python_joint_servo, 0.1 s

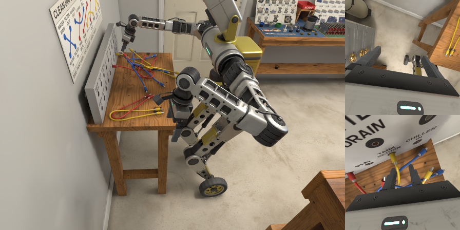R joints 50 64 -38 77 62 -78 18, 535 -507 881, 39 -11 -92, -26 -97 1, 34. L joints 116 91 -93 124 -83 100 -146, 337 380 1011, 20 0 -98, 0 -100 0, 110. Torso joints 356. Base. Camera 442 920 1590, -14 -71 -69, -99 15 4
right.servo_j([0.872, 1.111, -0.667, 1.339, 1.090, -1.353, 0.322])
right.gripper.move(0.034)
left.servo_j([2.031, 1.582, -1.623, 2.160, -1.455, 1.749, -2.554])
left.gripper.move(0.110)
torso.move(0.356)
base.move(0.000, 0.000, 0.000)

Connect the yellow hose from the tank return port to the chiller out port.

right.servo_j([0.770, 1.238, -0.665, 1.504, 1.043, -1.315, 0.662])
right.gripper.move(0.031)
left.servo_j([2.032, 1.581, -1.621, 2.159, -1.454, 1.751, -2.554])
